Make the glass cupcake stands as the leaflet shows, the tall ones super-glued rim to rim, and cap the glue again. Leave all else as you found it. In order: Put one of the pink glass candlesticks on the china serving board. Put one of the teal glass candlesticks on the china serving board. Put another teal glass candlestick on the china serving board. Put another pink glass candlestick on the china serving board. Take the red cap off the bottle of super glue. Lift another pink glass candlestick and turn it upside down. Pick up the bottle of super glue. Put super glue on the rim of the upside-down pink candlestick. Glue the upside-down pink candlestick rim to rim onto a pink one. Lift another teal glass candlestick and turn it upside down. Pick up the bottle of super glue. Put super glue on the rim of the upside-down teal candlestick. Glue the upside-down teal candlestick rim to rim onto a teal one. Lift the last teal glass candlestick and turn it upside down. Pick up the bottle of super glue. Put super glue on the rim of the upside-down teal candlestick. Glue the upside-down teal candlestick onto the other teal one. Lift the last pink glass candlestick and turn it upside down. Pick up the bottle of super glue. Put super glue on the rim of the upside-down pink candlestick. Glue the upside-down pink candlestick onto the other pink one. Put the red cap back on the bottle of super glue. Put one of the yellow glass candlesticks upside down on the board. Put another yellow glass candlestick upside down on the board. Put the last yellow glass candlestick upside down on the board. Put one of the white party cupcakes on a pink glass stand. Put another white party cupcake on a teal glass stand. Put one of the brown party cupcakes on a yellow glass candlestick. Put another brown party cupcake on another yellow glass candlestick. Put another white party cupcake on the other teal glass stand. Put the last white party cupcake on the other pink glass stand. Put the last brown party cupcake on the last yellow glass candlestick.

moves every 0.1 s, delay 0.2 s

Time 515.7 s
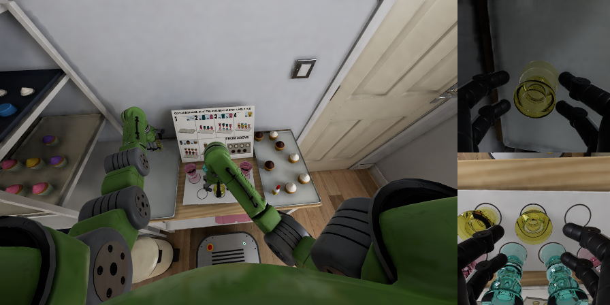C557 R489662311497600501401497490062t518461646i518539646m482539646r482461646e540621256 L393684385498599515508515402052t519534646i518466647m482465647r482534647e422604304

R501492499
hold
hold
hold
hold
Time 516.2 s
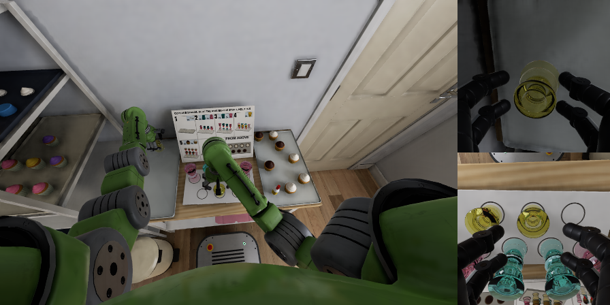C557 R489658311497600501401498490062t518461646i518539646m482539646r482461646e540619257 L392684385498599515508516402052t519534646i518466647m482465647r482534647e422604304

hold
hold
R501500499
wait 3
Lt500495500i500505500m500505500r500495500
hold
Li500505500m500505500r500495500
Lt500496501i500506500m500505500r500494500
Lt500496501i500506500m500506500r500494500
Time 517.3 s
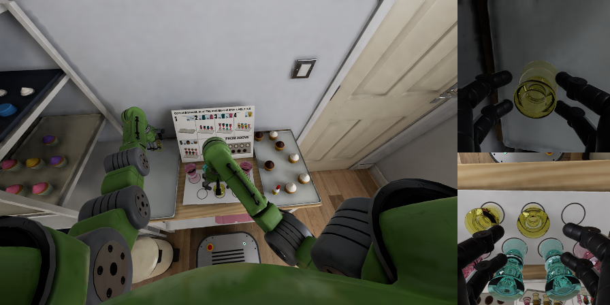C557 R489658311497600501401498490062t518461646i518539646m482539646r482461646e540619257 L392684385498599515508516402043t519529646i518470647m482470647r482530647e422604304

Lt500495500i500506500r500494500
Lt500494500i500506500m500506500r500494500
Lt500494500i500506500m500506500r500499500
Lt500494500i500506500m500506500
Lt500494500i500506500m500506500
